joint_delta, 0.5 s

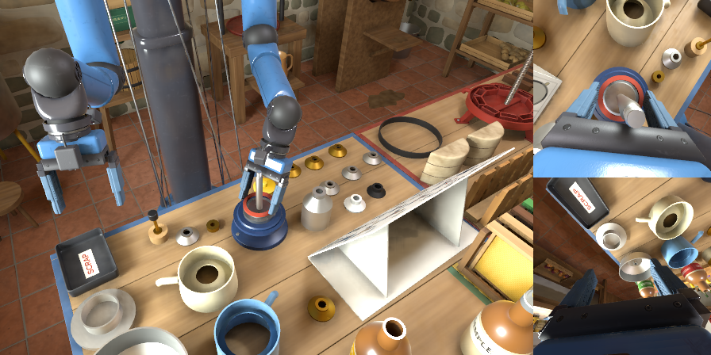R joints 20 -3 129 0 -106 1, 433 -344 280, 32 -12 -94, 36 93 1, 94. L joints -21 -1 92 20 -71 132, 452 -6 105, 20 -43 -88, -91 -42 0, 77. Torso joints 793. Base. Camera 987 -316 776, -61 38 -69, 52 85 1

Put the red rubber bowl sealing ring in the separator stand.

L502501483502514492490 B500500500
